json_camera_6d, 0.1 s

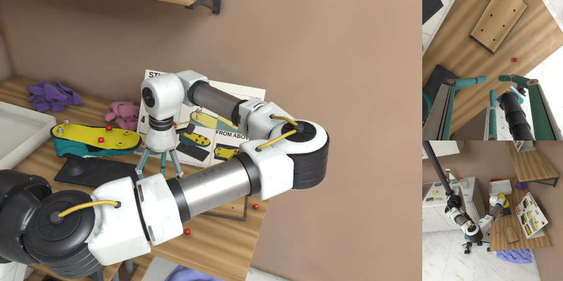R -139 122 1005, -9 80 60, -4 60 -80, 32, tips 0 -22 199, 20 11 199, -20 12 199. Camera 840, 8 -80 -60
{"arm": {"position": [-0.139, 0.122, 1.005], "rotation": [0.996, 0.091, 0.025, -0.035, 0.598, -0.801], "gripper": 0.032, "thumb": [0.000, -0.022, 0.199], "index": [0.020, 0.011, 0.199], "middle": [-0.020, 0.012, 0.199]}}

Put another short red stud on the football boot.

{"arm": {"position": [-0.091, 0.186, 1.006], "rotation": [0.900, -0.195, 0.390, 0.428, 0.569, -0.703], "gripper": 0.033, "thumb": [0.000, -0.023, 0.200], "index": [0.019, 0.010, 0.199], "middle": [-0.019, 0.012, 0.199]}}
